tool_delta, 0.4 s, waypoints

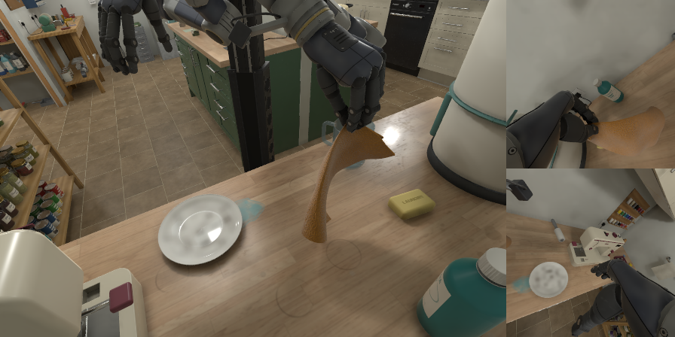R -208 121 495, 0 100 0, -33 0 -94, 96, tips 15 -12 123, 21 106 124, 4 106 125, -13 107 122, -28 104 102. L 132 210 343, 25 97 1, -57 14 81, 1, tips 14 -38 126, 22 -52 126, 9 -54 128, -11 -42 119, -28 -49 109. Camera 487, -7 65 76, 99 10 0

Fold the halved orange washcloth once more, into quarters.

R500500500500500500500 L500500500500500500499t507455475i497523488m496517492l500500500
